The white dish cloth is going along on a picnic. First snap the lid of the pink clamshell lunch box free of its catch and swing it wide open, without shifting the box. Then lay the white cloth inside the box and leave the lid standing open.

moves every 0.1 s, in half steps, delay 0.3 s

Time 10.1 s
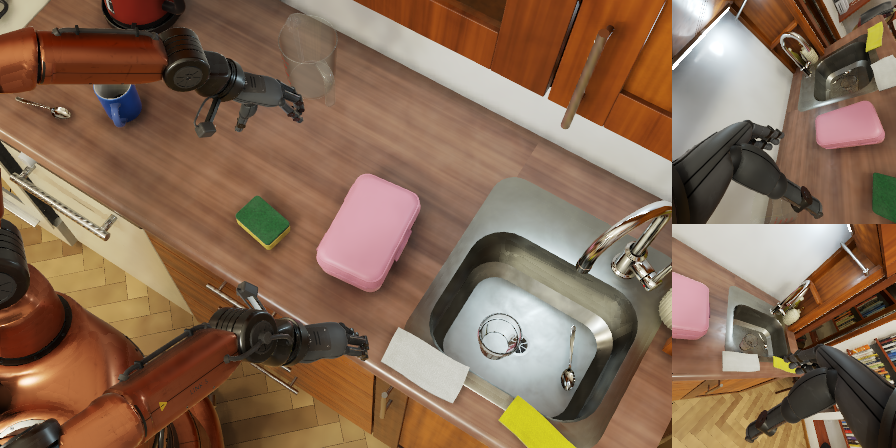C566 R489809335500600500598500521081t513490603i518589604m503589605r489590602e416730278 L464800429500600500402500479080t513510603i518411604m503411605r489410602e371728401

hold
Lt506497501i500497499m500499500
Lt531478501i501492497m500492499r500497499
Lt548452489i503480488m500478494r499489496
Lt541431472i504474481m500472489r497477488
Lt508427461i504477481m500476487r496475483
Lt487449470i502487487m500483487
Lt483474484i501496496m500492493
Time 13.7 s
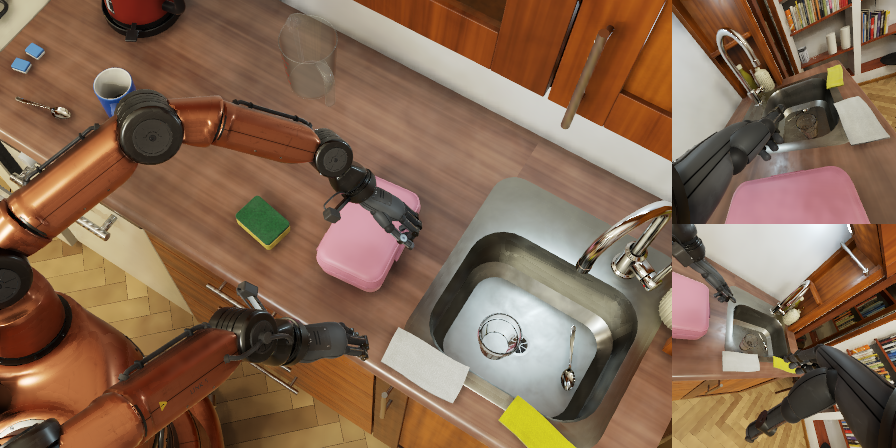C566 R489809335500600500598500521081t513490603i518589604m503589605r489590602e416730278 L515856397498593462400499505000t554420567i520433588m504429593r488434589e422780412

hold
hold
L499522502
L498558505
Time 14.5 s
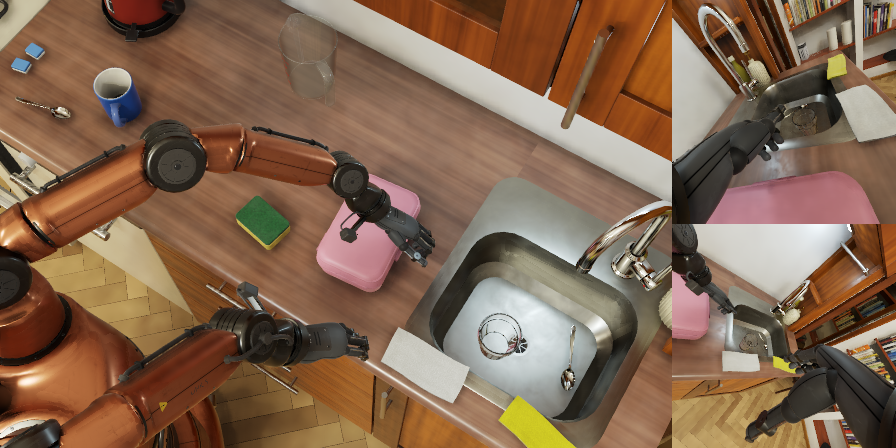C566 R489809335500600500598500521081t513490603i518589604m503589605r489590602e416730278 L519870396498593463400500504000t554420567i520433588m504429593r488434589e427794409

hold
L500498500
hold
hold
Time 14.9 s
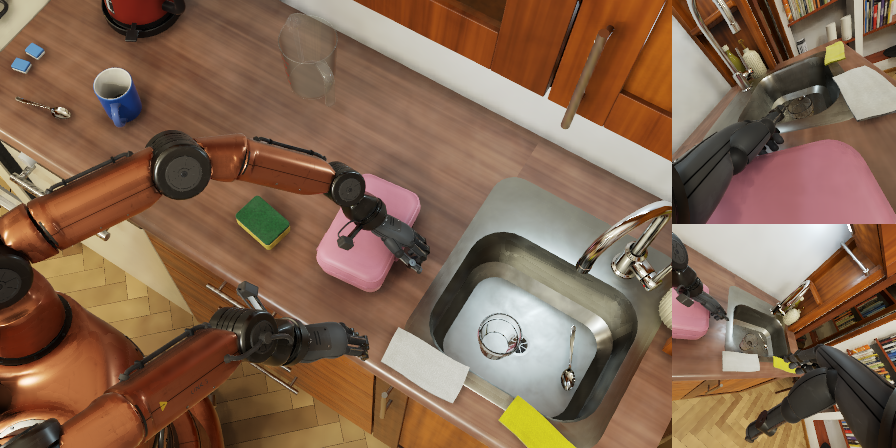C566 R489809335500600500598500521081t513490603i518589604m503589605r489590602e416730278 L518879397498593462400500504000t554420567i520433588m504429593r488434589e427801409

L494498499
L486498502
L485496504
L489498504
L495494502
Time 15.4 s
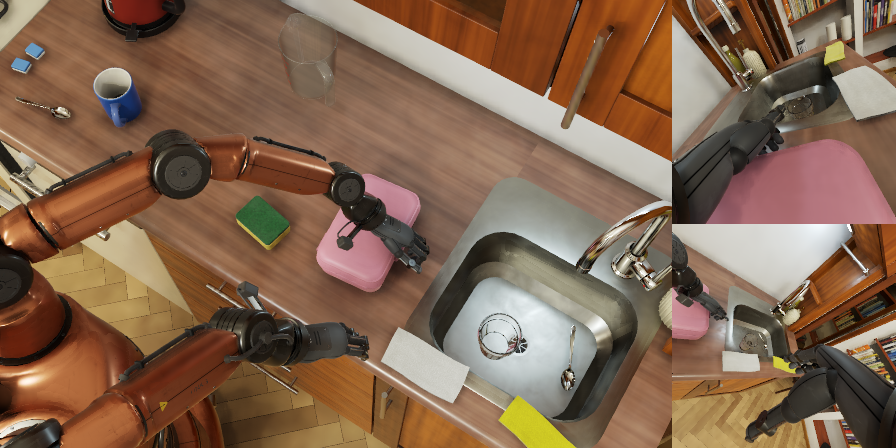C566 R489809335500600500598500521081t513490603i518589604m503589605r489590602e416730278 L518879397498593463400500504000t554420567i520433588m504429593r488434589e427800410

L496490500
L496482500
L497476501
L497470501
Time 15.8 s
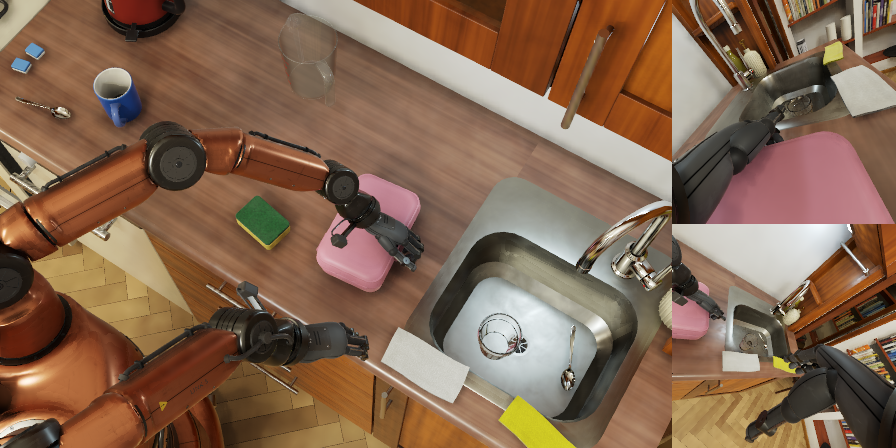C566 R489809335500600500598500521081t513490603i518589604m503589605r489590602e416730278 L515879398498593463400500504000t554420567i520433588m504429593r488434589e425798412

L497464501
L492452503r501500499
L486442507
L477432512
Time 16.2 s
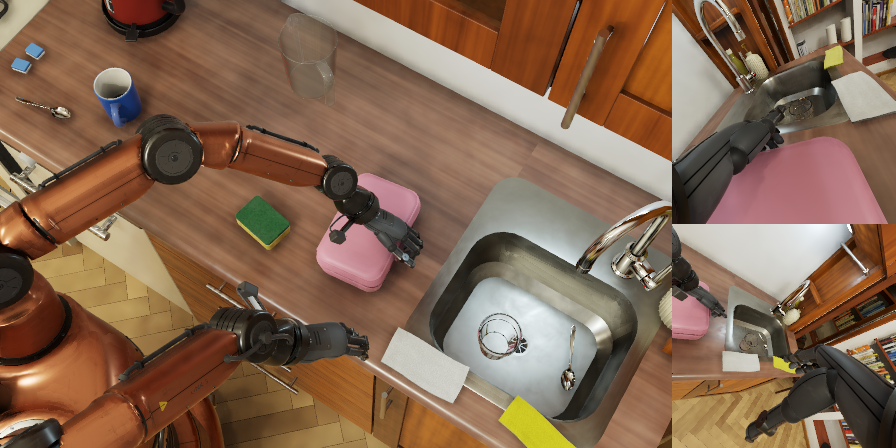C566 R489809335500600500598500521081t513490603i518589604m503589605r489590602e416730278 L515874398498593462400500504000t554420567i520433588m504429593r488434589e425794413

L467430516
L454432523r500501500
L443438529
L432444533
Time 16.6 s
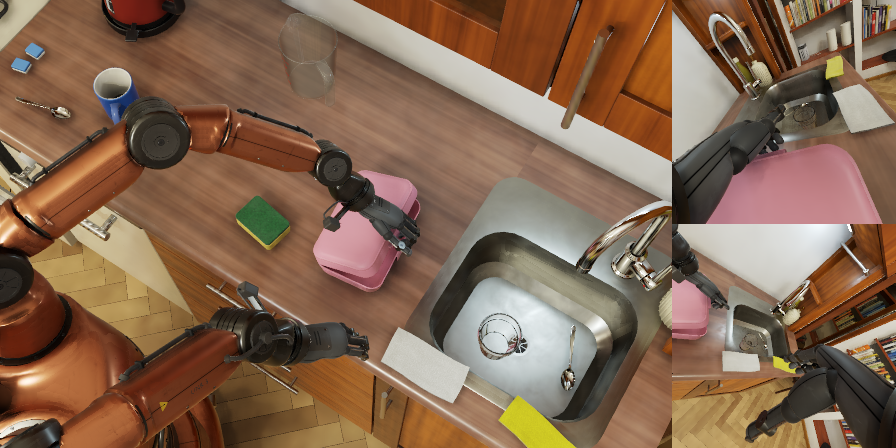C566 R489809335500600500598500521081t513490603i518589604m503589605r489590602e416730278 L512862399498593463400500504000t554420567i520433588m504429593r489434588e421783415

L424452536
L424464538
L425476539
L446488528
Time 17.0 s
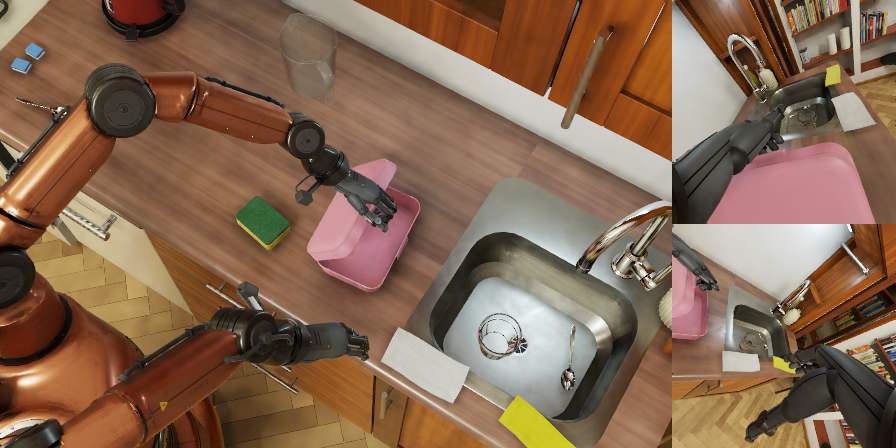C566 R489809335500600500598500521081t513490603i518589604m503589605r489590602e416730278 L500848405499593463400500504000t554420567i520433588m504429593r489434588e409768421

L477496512
L497498503
hold
hold
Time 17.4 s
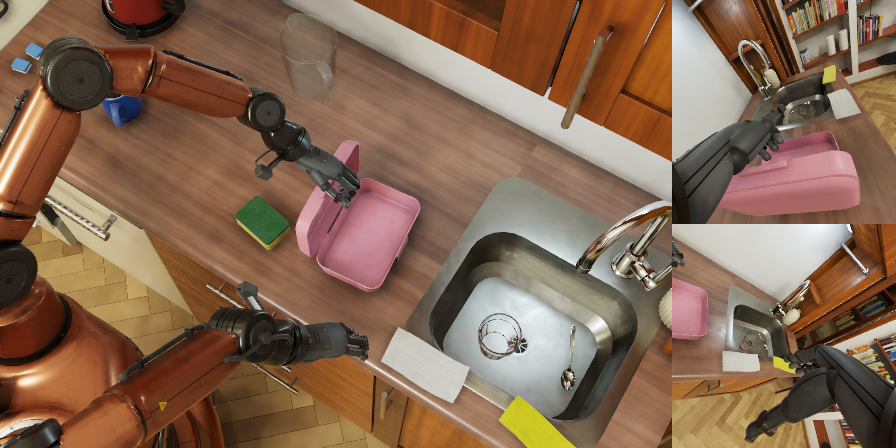C566 R489809335500600500598500521081t513490603i518589604m503589605r489590602e416730278 L485842413499593463400500504000t554420567i520433588m504429593r489435588e396761426

hold
R495500482 L514478478
R491500465 L535460457
R492500459 L560470439507500499500
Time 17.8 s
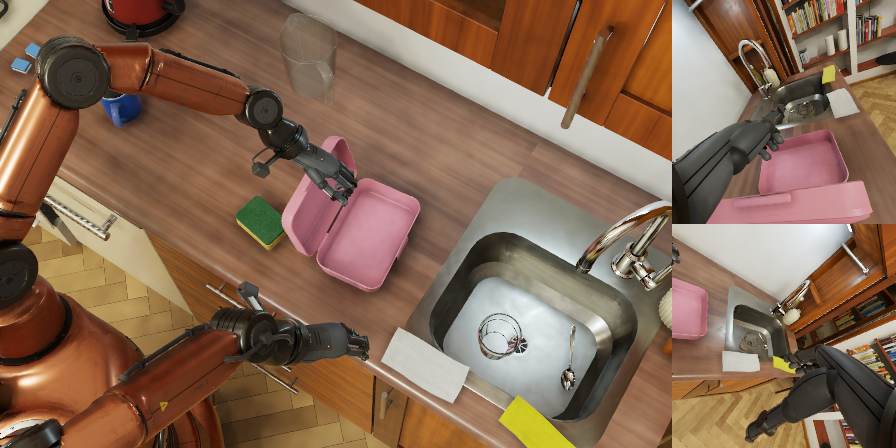C566 R489809335500600500598500521081t513490603i518589604m503589605r489590602e416730278 L484842413498593463400500504000t554420567i520433588m504429593r489435588e395760427

R491500461 L578492430513502499500
R491500465 L582512425513502499500
R491498467 L575524422514502498500
R487500466 L560532422514502498500
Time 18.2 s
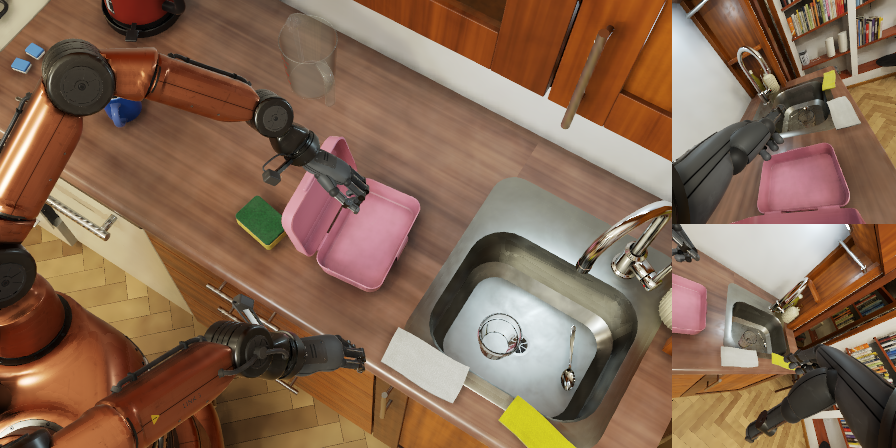C566 R487809330500600500598500521081t513490603i518589604m503589605r489590602e414729275 L492837406499593464400500504000t554420567i520433588m504429593r489435588e401758421

R487502466 L548536423514502498500
R492500479 L544544421516502498500
L543552420516502498500
L543558419514502498500
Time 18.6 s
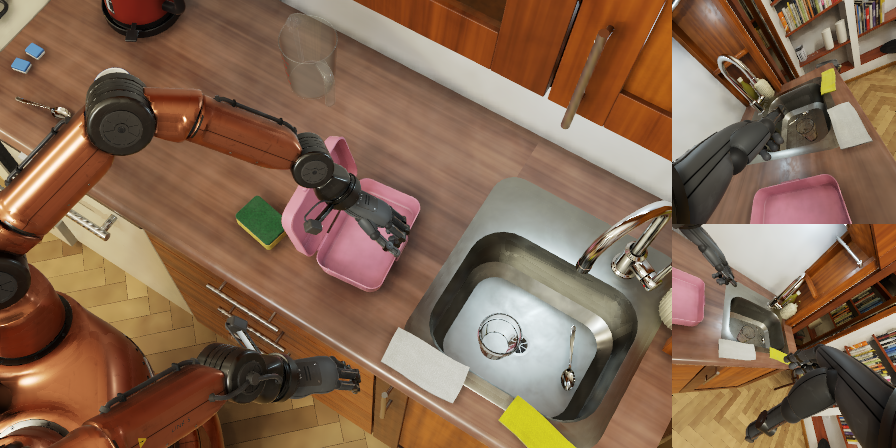C566 R485809322500600500598500521081t513490603i518589604m503589605r489590602e409727270 L508841389498597474400500506000t554420567i520433588m504429593r489435588e417760406

L543558420514502498500
L543558419515502496500
L545560419515500496500
L545558424514500498500
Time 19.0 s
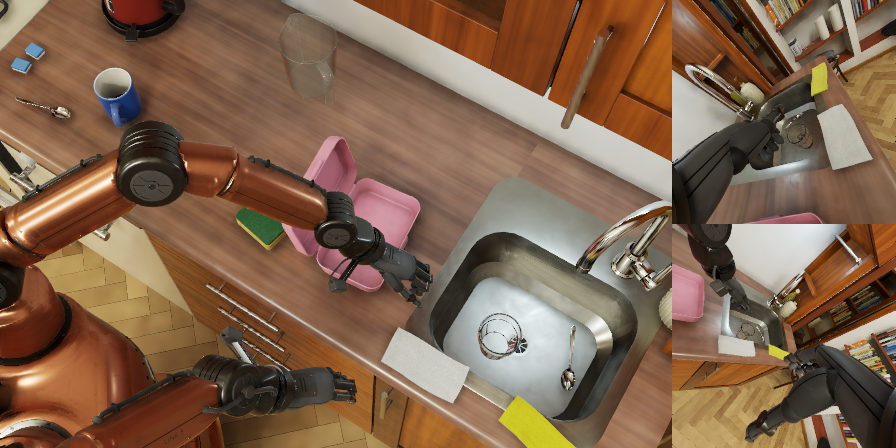C566 R484809319500600500598500521081t513490603i518589604m503589605r489590602e408727269 L518853372499599485400500508000t554420567i520433588m504429593r489435588e429767388

L541554429513502499500
R500500500 L524532456
L507510485503500497500
hold
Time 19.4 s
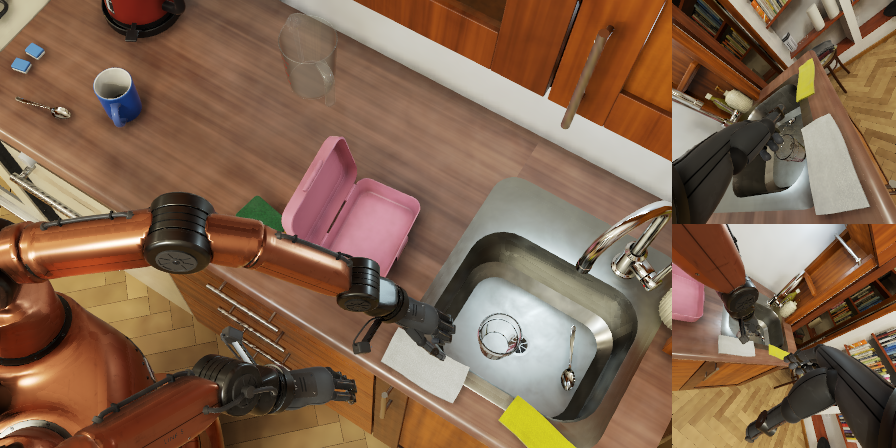C566 R484809319500600500598500521081t513490603i518589604m503589605r489590602e408727269 L528866354500600496400501509000t554420567i520433588m504429593r489435588e437781367

hold
hold
hold
Lt502502502i500499502
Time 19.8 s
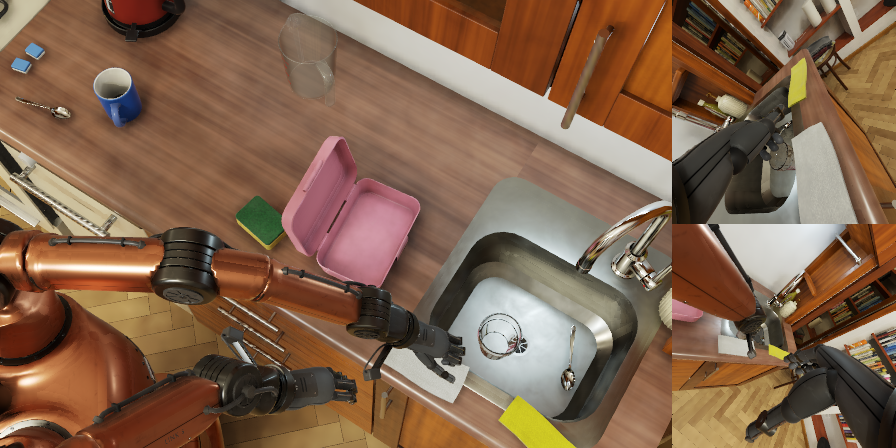C566 R484809319500600500598500521081t513490603i518589604m503589605r489590602e408727269 L531870349501600500400501510000t554420567i520433588m504429593r489435588e438789360

Lt510518512i499495509m500498503r500498502
Lt505545528i499487515m500492507r500493507
Lt481567535i498481512m500487510r500485512
Lt451572524i499487506m499488508r500483510
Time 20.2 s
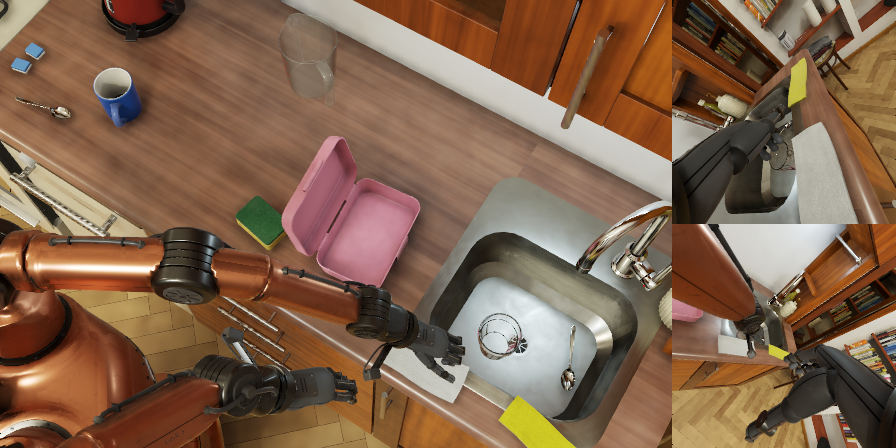C566 R484809319500600500598500521081t513490603i518589604m503589605r489590602e408727269 L531870349501600500400501510000t555420567i520432589m504429593r489435588e438789361

Lt458548510i499496501r500486505
Lt473526499i500499500m500495502
Lt489510498r500497501
Lr500497500
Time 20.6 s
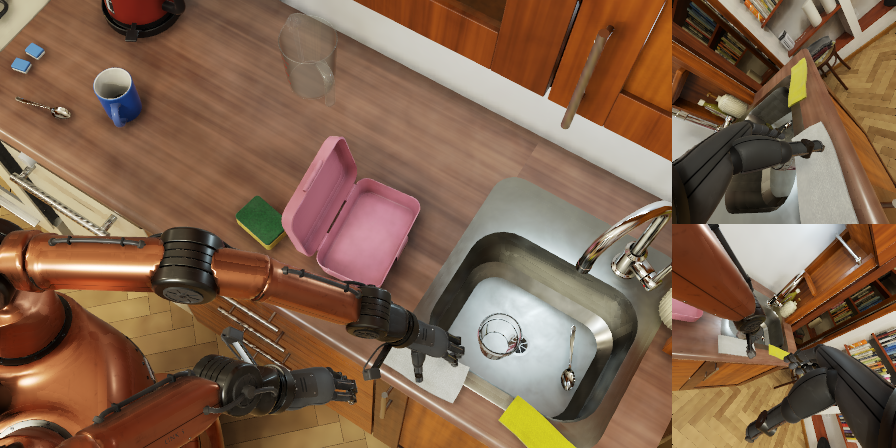C566 R484809319500600500598500521081t513490603i518589604m503589605r489590602e408727269 L531870349501600500400501510058t542485605i518412604m504416604r489419601e438789361

L500504500m500499500r500498500
L496532498t499500500
L492566499
L494566499
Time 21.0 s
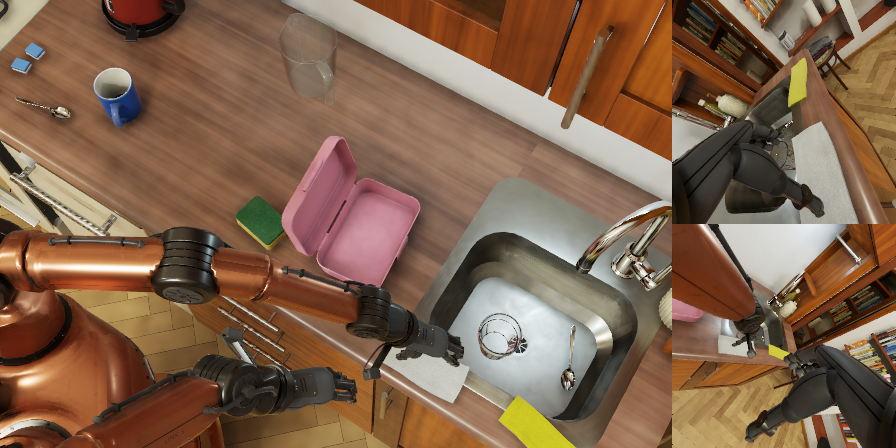C566 R484809319500600500598500521081t513490603i518589604m503589605r489590602e408727269 L531870349501600500400501510080t514511603i518411604m504411605r489411602e438789361

L497544497
R498498499 L499520497
L498506499
hold
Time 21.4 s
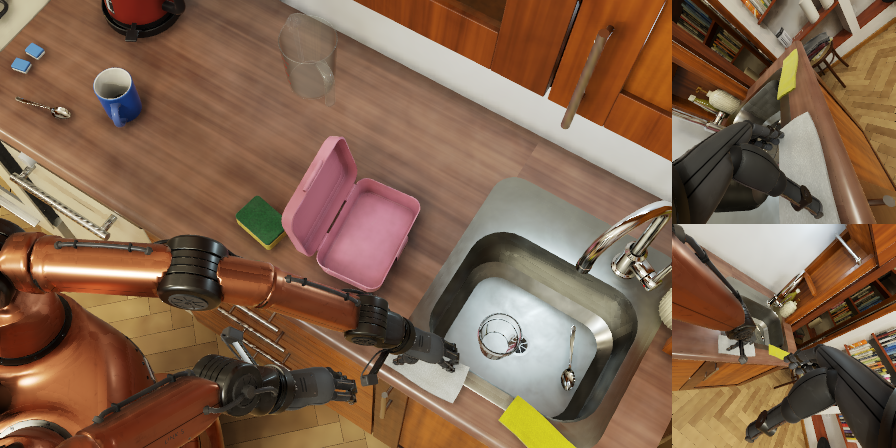C566 R484809319500600500598500521081t513490603i518589604m503589605r489590602e408727269 L530881349501600500400501510080t513510603i518411604m504410605r489410602e439796360

Lt500492502i500504501m500505500r500505500
L497504501
L496504500t500491501i500508501m500509500r500509500
Lt500492501i500511500m500512500r500511500
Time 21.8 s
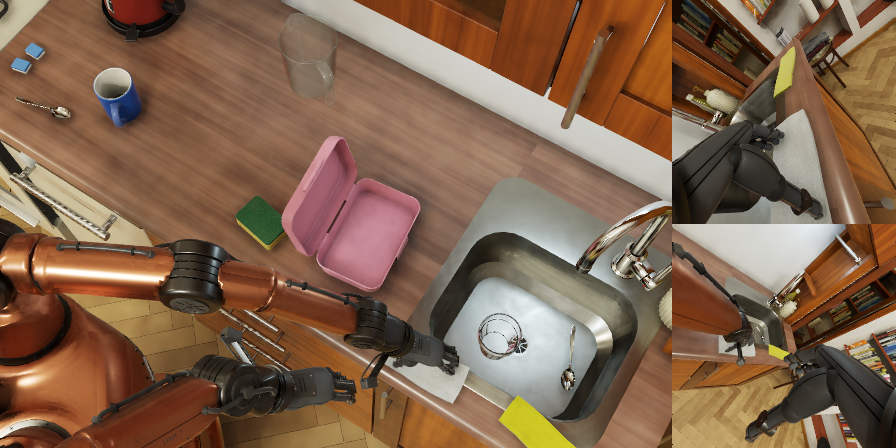C566 R484809319500600500598500521081t513490603i518589604m503589605r489590602e408727269 L530883348502600500400502510080t512511603i518411604m503410605r489410602e439798360

L498504499i500505500m500505500r500505500
L500504500t501489500i500507499m500508500r500508500
L500504500t501487500i500510500m500511500r500505500
Lt501487500i500506500m500507500r500505500
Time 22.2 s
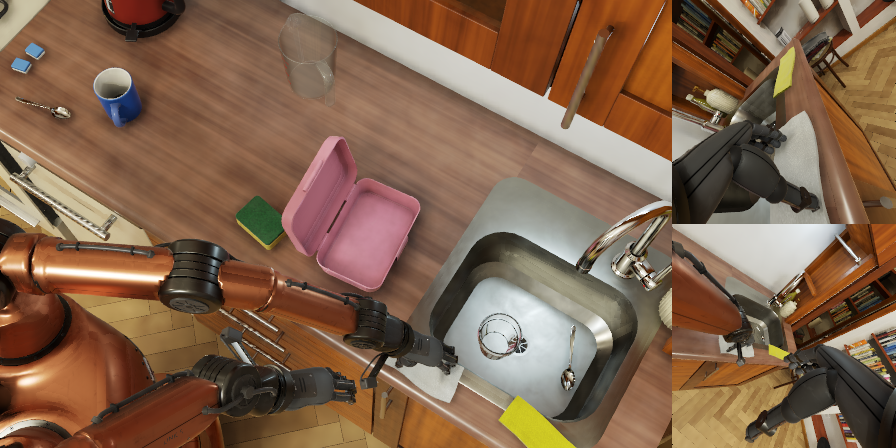C566 R484809319500600500598500521081t513490603i518589604m503589605r489590602e408727269 L530883348502600500400502510072t512505604i518420606m503419605r489420602e439798360

Lt500494500i500505500m500505500r500505500
Lt500488500i500510500m500510500r500512500
L497502501t501485499i500509500m500504500r500507500
Lt503469493i499517497m500508498r500505500
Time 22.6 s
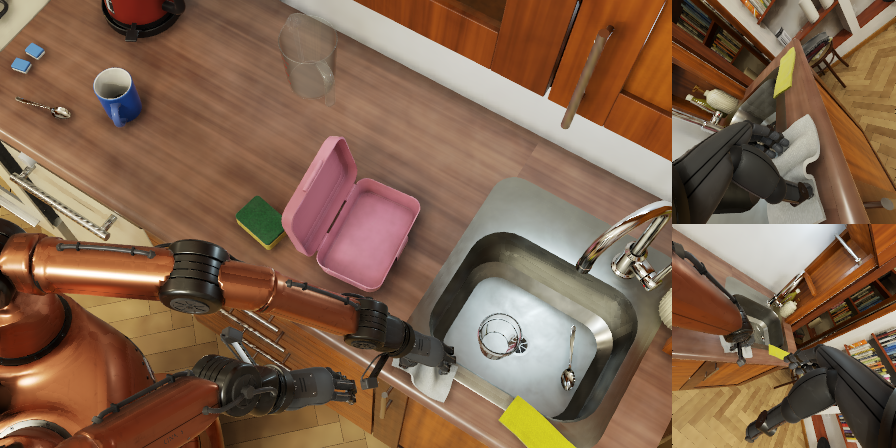C566 R484809319500600500598500521081t513490603i518589604m503589605r489590602e408727269 L530883348502600500400502510052t513494604i518429605m503429605r489427602e439798360

Lt505459483i499524493m500513497r500505500
L498502499t504467484i499522493m500515497r500507500
Li500519494m500512498r500509500
L500498500t503478488i500520493m501509498r500507500
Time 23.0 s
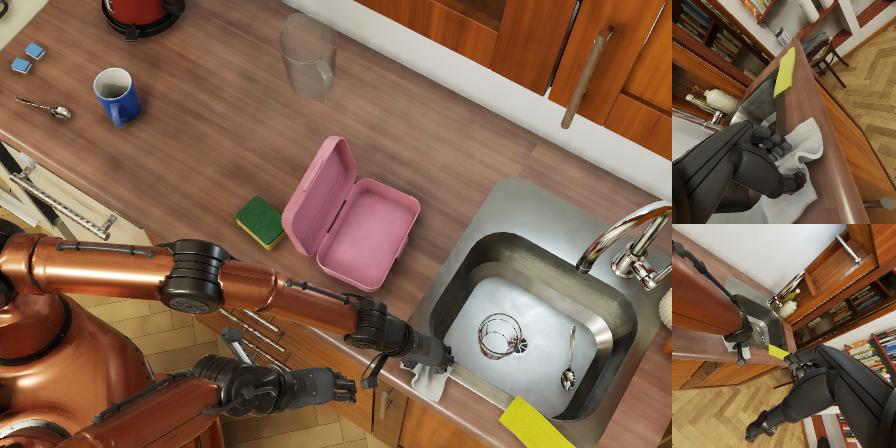C566 R484809319500600500598500521081t513490603i518589604m503589605r489590602e408727269 L530883348501600500400501510025t513476603i517441605m503436604r489436602e439798360

L499498502t503476486i500521491m501509497r500506500
Lt503474485i499523491m500510497r500505500
L500498500t503474484i500523490r500504500
Lt503473484i499524490m500511497r500504500
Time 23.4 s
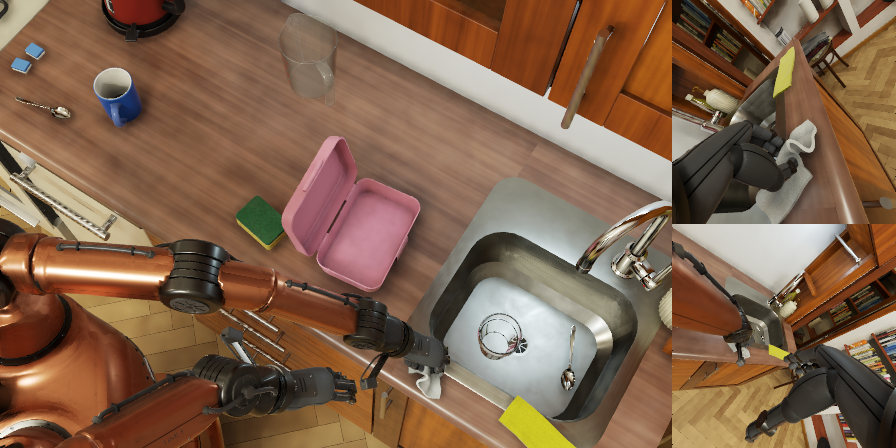C566 R484809319500600500598500521081t513490603i518589604m503589605r489590602e408727269 L530883348502600500400501510005t515464600i517447604m503447603r489446602e439798360

Lt502472483i497525489m501511496r500503500
Lt502472482m501511495r500503500
Lt502471481i497526488m501512495r500503500
hold
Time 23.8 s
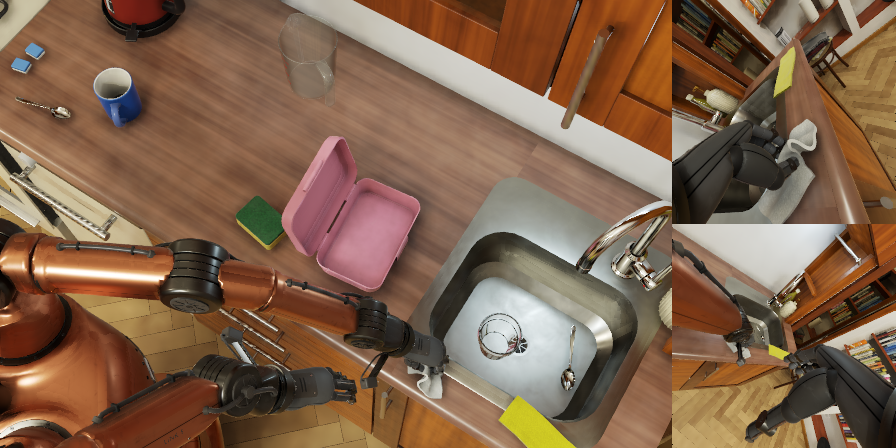C566 R484809319500600500598500521081t513490603i518589604m503589605r489590602e408727269 L530883348501600500400501510003t516464601i519447605m503449604r489452602e439798360

Lt502470481
Li498527488m501512495r500502499
hold
Lt503469480i498527487m501512494
Li498528487m501513494r500502500
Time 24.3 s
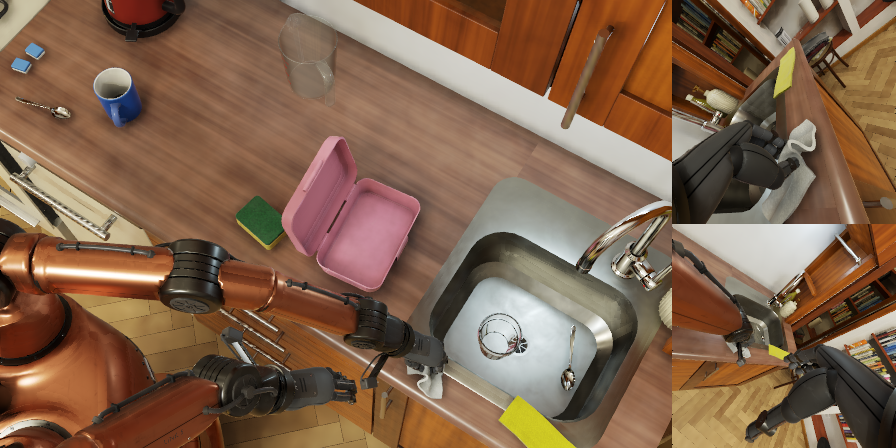C566 R484809319500600500598500521081t513490603i518589604m503589605r489590602e408727269 L530883348501600500400501510003t516464601i518447606m503450605r489454603e439798360

L500498500
L500494500
L498486499t502467479
L498476499i497528486r501501500
L496450509500496500500
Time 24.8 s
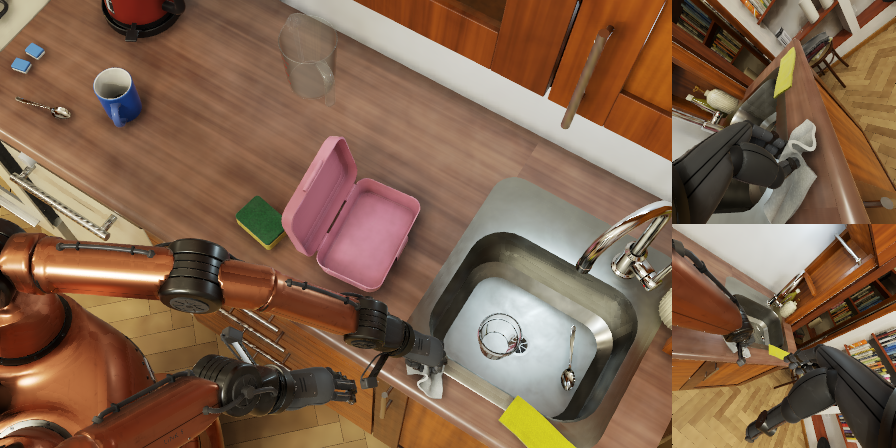C566 R484809319500600500598500521081t513490603i518589604m503589605r489590602e408727269 L530883348501600500400501510003t517465602i518448606m504451605r489456602e439798360

L493422521499488502500m500514493r500502500
L491408529499482502500
L487412534500482500500
L483424543500480500500
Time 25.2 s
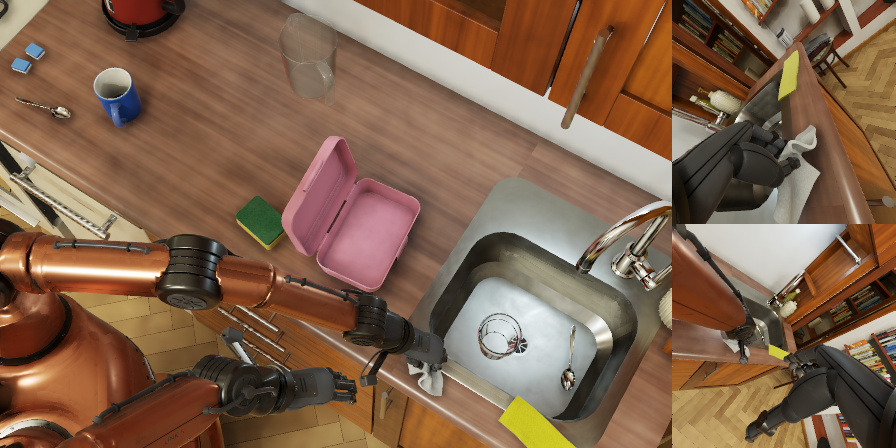C566 R484809319500600500598500521081t513490603i518589604m503589605r489590602e408727269 L530877349501600500400501509003t517465602i519448606m505451605r490457603e439791360

L481440553500480500500t502466478m497513493
L476458564501478503500
L470474572501476503500
L468488580500474500500i497529486m499514493
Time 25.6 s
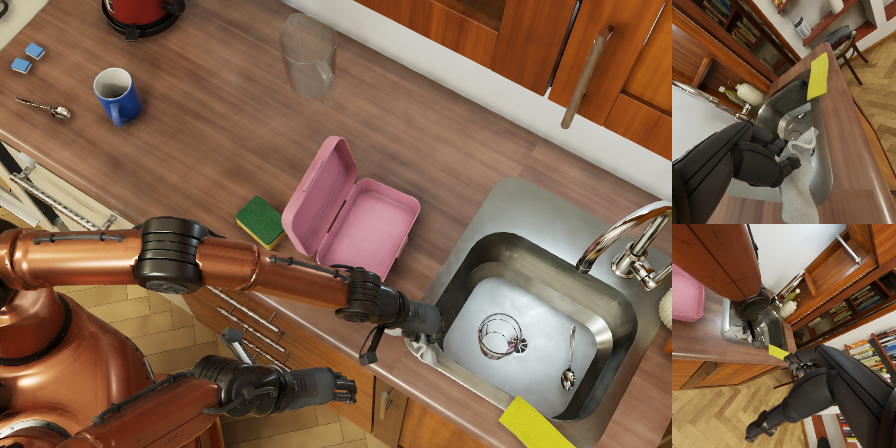C566 R484809319500600500598500521081t513490603i518589604m503589605r489590602e408727269 L527858357501600500400501494003t517465602i519448606m507451606r489458603e435774359

L469496587500474500500
L467502593499474502500
L467504597500474500500i498529485
L466502599502474501500m501515493
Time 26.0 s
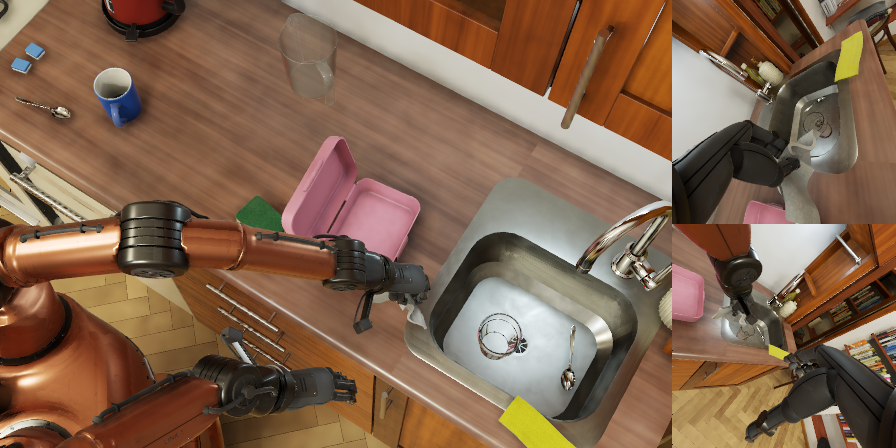C566 R484809319500600500598500521081t513490603i518589604m503589605r489590602e408727269 L521852372501600500403501476003t516465603i519448607m504451606r489458603e431765361

L469498593502474501500
L467498593499474502500t504465477
L467500593499474502500i498530485r500501499
L475502565502482501500
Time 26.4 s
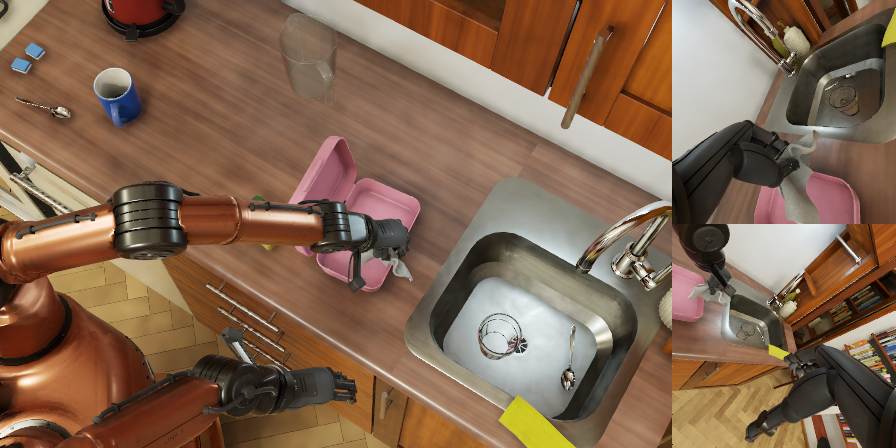C566 R484809319500600500598500521081t513490603i518589604m503589605r489590602e408727269 L514852393500600500409500458003t514465603i518448607m503451606r489458603e430762367

L488500526m502515492
L498498504500498500500r501502500
hold
hold
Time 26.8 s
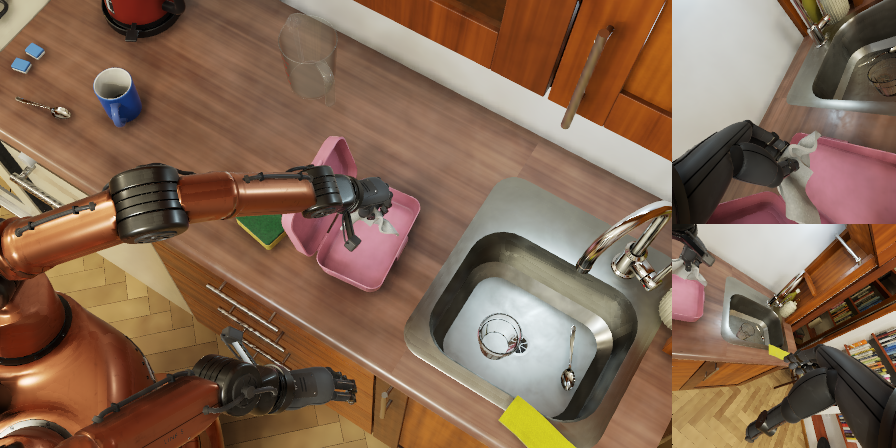C566 R484809319500600500598500521081t513490603i518589604m503589605r489590602e408727269 L507852412500600500418500443003t514465603i518449607m502451606r489458602e429761372

hold
hold
hold
L498522504500484500500
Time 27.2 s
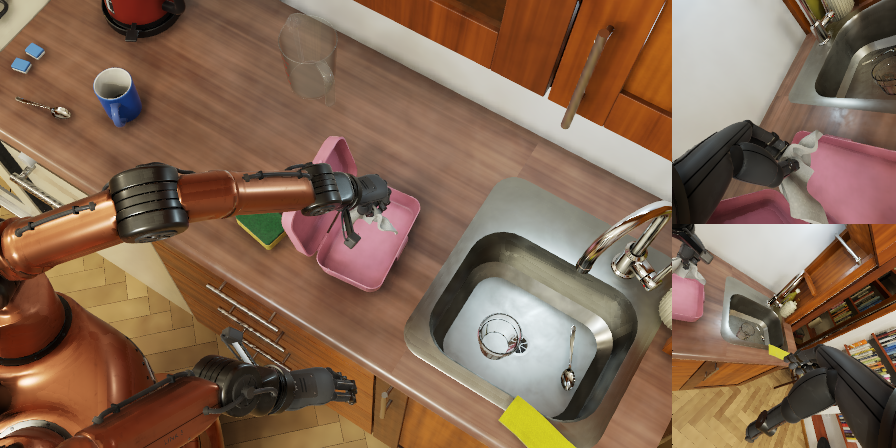C566 R484809319500600500598500521081t513490603i518589604m503589605r489590602e408727269 L507852413500600500419500442003t514465603i518449607m503451606r489458603e429761373

L496544509500470500500
L498550510500464500500
L498552510500462500500
L499566508500464500500
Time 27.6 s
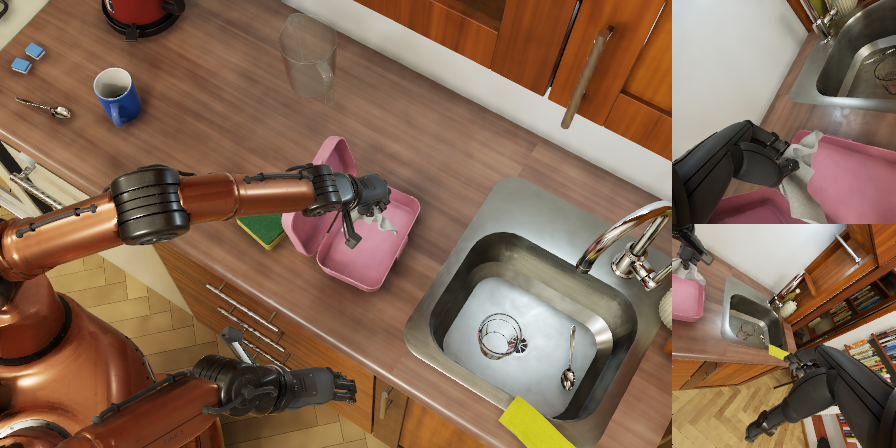C566 R484809319500600500598500521081t513490603i518589604m503589605r489590602e408727269 L507854413500600500422499438003t514465603i518449607m503451606r489458603e430763371

L499578506502466501500
L498572504502478501500
L496556500501490498500
L496528500501496498500
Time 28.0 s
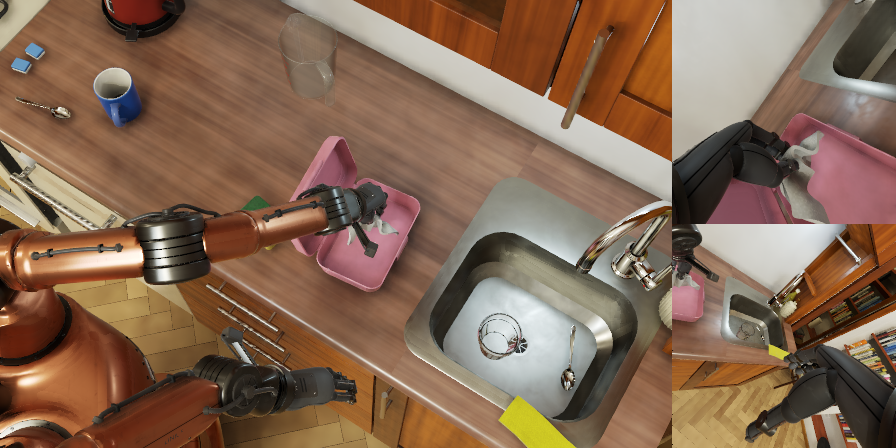C566 R484809319500600500598500521081t513490603i518589604m503589605r489590602e408727269 L506865415500600499439499421003t513466603i518449607m503451606r489458603e436778362

L497508501
hold
hold
Lt506465477i498529485
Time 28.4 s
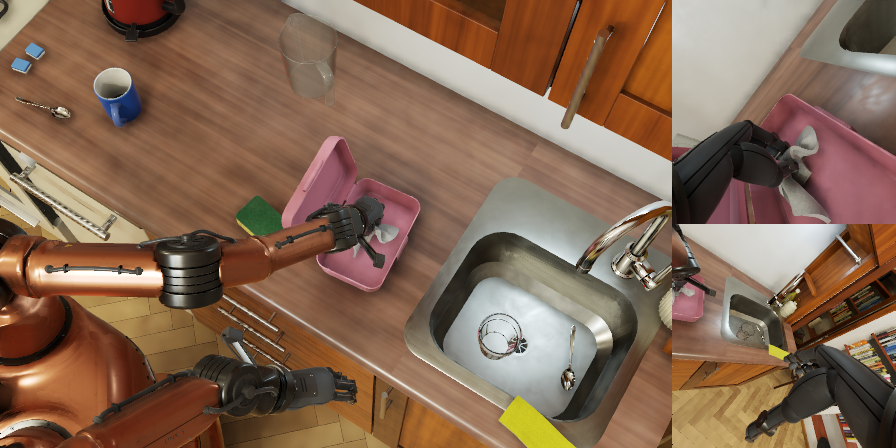C566 R484809319500600500598500521081t513490603i518589604m503589605r489590602e408727269 L506879416500600500450500413003t513466603i518449607m503451606r489458603e439790359

Lt504474486i499521490m500510495r500498499
L499496502t501494497i499506496m500500497r500494499
Lt500510501i501496498m500494499r500484501
Lt501513502i502495499m501494499r500488500
Lt501513502i501495500m501495500r500492499
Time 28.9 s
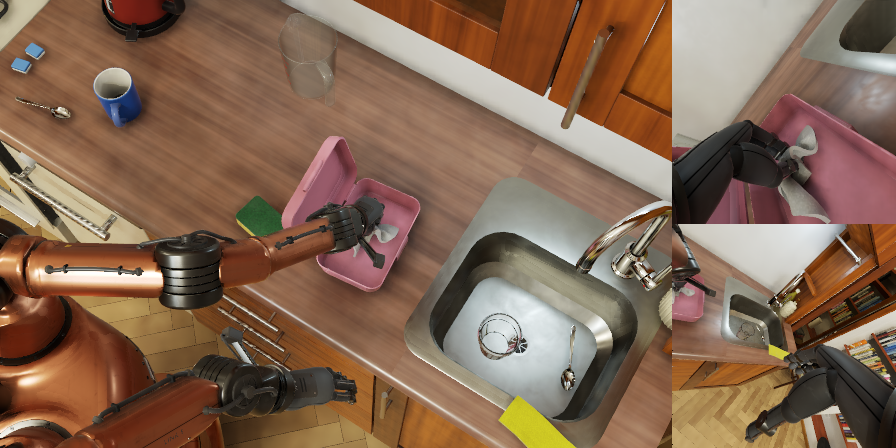C566 R484809319500600500598500521081t513490603i518589604m503589605r489590602e408727269 L506879416500600500450500413004t512466603i516449607m503450606r489456603e439790359

hold
Lt500502500i500499500m500499500r500499500
Lt500504500i500496500m500495500r500495500
Lt499507500i500492500m500492500r500491500
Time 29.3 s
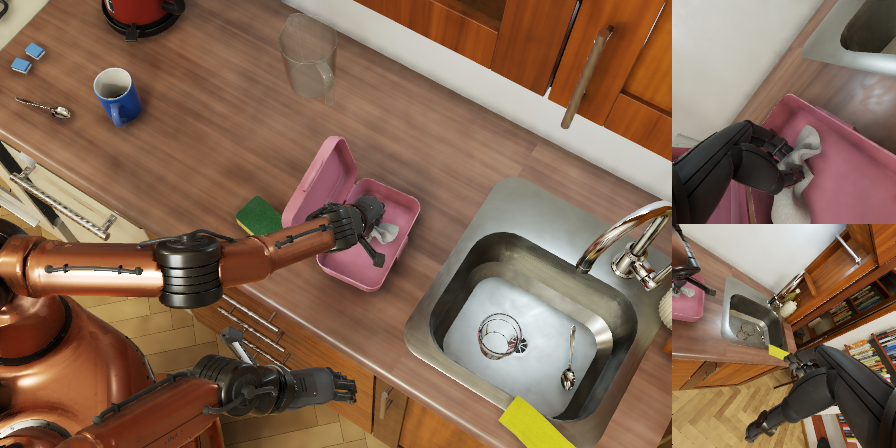C566 R484809319500600500598500521081t513490603i518589604m503589605r489590602e408727269 L506879416500600500450500413023t513479605i518443605m504443605r489443602e439790359

L498496499
L498490499r500496500
L500480500
L500458500
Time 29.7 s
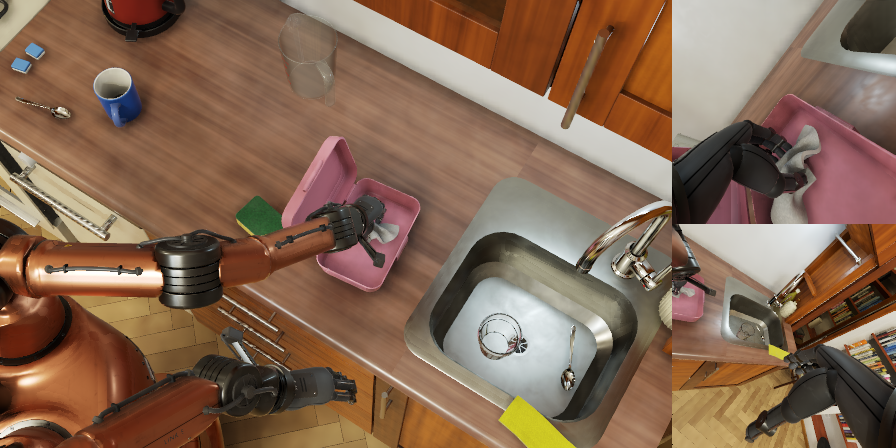C566 R484809319500600500598500521081t513490603i518589604m503589605r489590602e408727269 L506879416500600500450500413035t513484605i518437605m504437605r489436602e439790359

L499434497
L496424489
L493426481t500505500i500495500m500495500r500495500
L489432471t500508500i500493500m500492500r500493500
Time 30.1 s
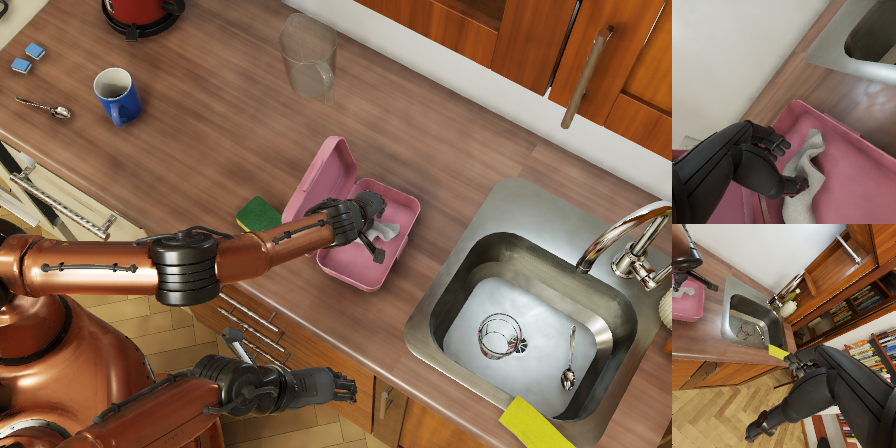C566 R484809319500600500598500521081t513490603i518589604m503589605r489590602e408727269 L506872416500600500450500413039t512487605i518435605m504435605r489434602e438786359

L484436458t501504500i500496500m500496500r500496500
L481434445t501512500i500488500m500488500r500488500
L480434438t500506500i500494500m500494500r500494500
L479436434t500515499i500485499m500485500r500485500
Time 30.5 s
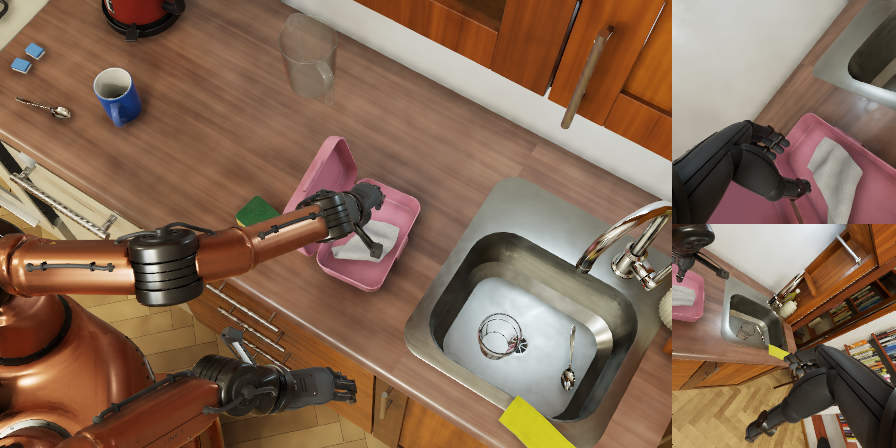C566 R484809319500600500598500521081t513490603i518589604m503589605r489590602e408727269 L504856411500600500450500413050t512492605i518429605m504429605r489429602e434774355

L481442441t500512498m500488499
L488464464m500491499r500491499
L496488489
Lm500499500
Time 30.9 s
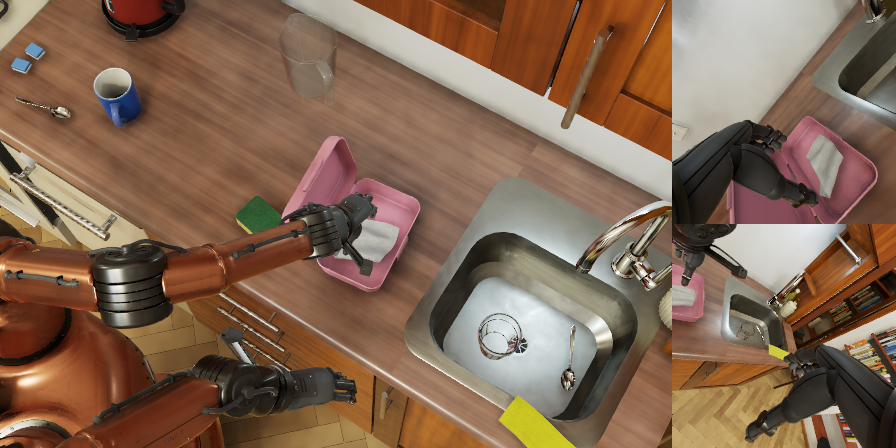C566 R484809319500600500598500521081t513490603i518589604m503589605r489590602e408727269 L500844399500600500450500413070t512502605i518419606m504419606r489419603e426763344

hold
hold
hold
hold
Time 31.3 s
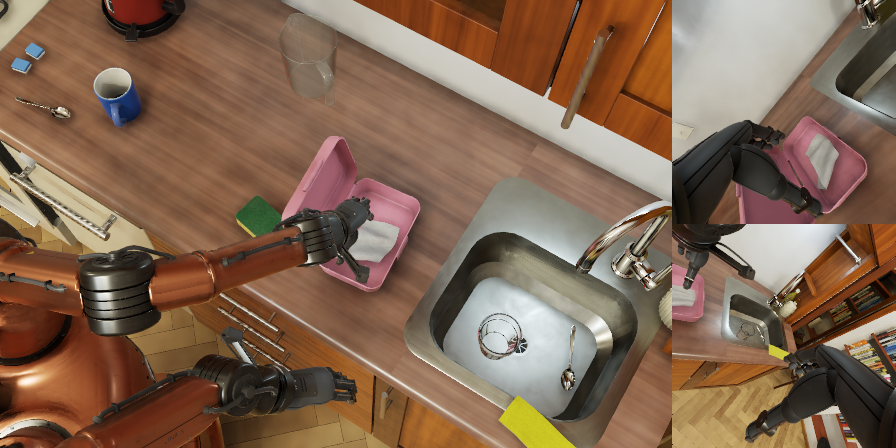C566 R484809319500600500598500521081t513490603i518589604m503589605r489590602e408727269 L499839394500600500451500413080t513511603i518413605m503410605r489410602e423760340

hold
hold
hold
hold
